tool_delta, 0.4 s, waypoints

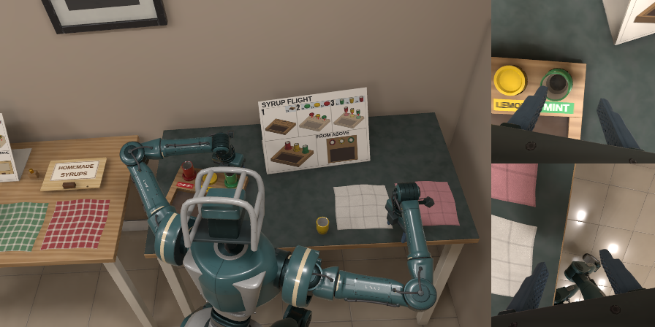R 370 1434 896, 0 100 0, 39 0 -92, 70. L -181 1420 1189, 11 97 23, 91 0 -42, 67. Base. Camera 1547, -7 76 65, 100 10 0

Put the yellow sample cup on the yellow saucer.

R500500500500500500510 L469655501492497533500 B500500500
